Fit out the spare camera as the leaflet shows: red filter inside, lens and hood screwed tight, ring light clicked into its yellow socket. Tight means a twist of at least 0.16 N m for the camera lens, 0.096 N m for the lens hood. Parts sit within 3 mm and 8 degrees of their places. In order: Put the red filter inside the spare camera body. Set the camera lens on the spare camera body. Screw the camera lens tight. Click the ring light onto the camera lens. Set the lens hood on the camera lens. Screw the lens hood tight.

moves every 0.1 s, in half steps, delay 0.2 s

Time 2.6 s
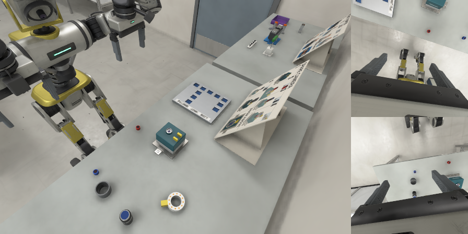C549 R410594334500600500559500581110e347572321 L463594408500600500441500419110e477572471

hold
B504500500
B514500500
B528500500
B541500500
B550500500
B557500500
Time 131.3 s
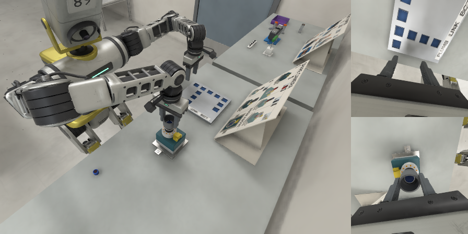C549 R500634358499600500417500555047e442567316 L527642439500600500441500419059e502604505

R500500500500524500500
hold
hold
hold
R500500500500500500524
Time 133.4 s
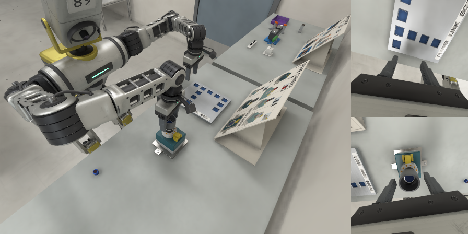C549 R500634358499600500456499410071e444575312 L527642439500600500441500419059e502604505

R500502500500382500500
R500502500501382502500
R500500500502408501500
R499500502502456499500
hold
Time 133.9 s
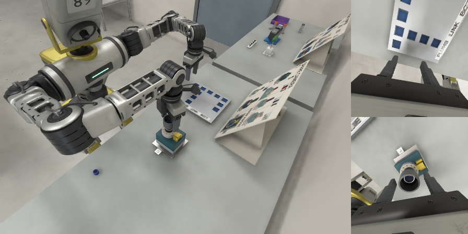C549 R500634358499600499559500420071e446582311 L527642439500600500441500419059e502604505

R500500500
hold
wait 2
R500500500500500500497
hold
R500500500500500500497
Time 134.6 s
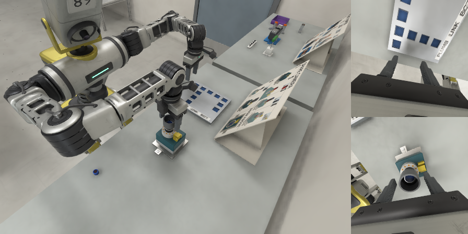C549 R500634358500600500568500426071e446583310 L527642439500600500441500419059e502604505

hold
R500500500500500500497
hold
R500500500500500500497
hold
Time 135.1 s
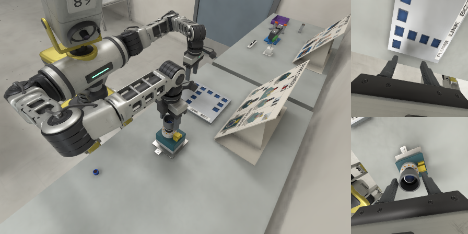C549 R500634358500600500568500426062e446583310 L527642439500600500441500419059e502604505

R500500500500500500497
hold
R500500500500500500497
hold
R500500500500500500497
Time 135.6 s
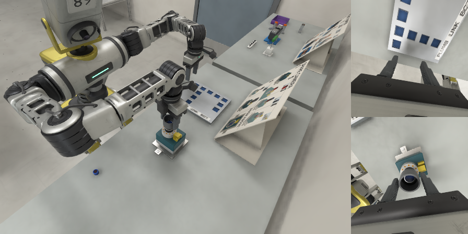C549 R500634358500600500568500426056e446583310 L527642439500600500441500419059e502604505

hold
R500500500500500500497
hold
R500500500500500500497
hold
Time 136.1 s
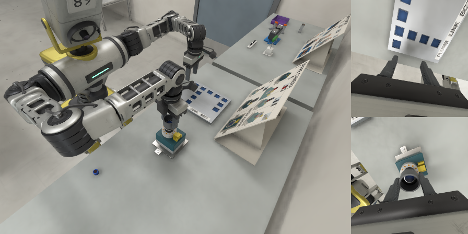C549 R500634358500600500568500426047e446583310 L527642439500600500441500419059e502604505

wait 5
R500500500500518500500
R500500500498550501500
R500500500498572501500
R500500500500578500500
R500500500500578500500
R500500500500578500500
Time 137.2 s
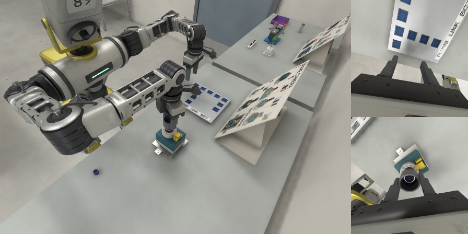C549 R500634358499600499541500409047e446581311 L527642439500600500441500419059e502604505

R500500500500578500500
R500500500498578501500
R501500502498578501500
R500500500499580498500
R500500500500580500500
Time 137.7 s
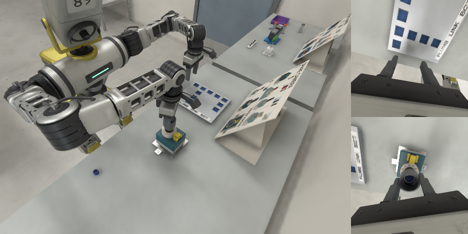C549 R500634358499600500468500405047e445578311 L527642439500600500441500419059e502604505

R500500500498578501500
R500500500498578501500
R500500500500578500500
R500500500500578500500
R500500500498578501500
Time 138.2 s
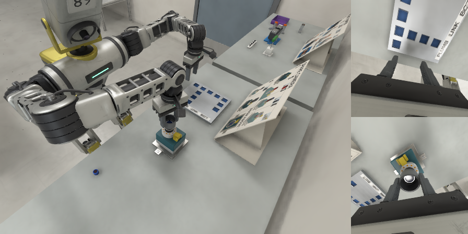C549 R500634358499600500412499452047e444575313 L527642439500600500441500419059e502604505

R500500500498578501500
R500500500500580500500
R500500500500580500500
R500500500500576500500
R500500500498560501500
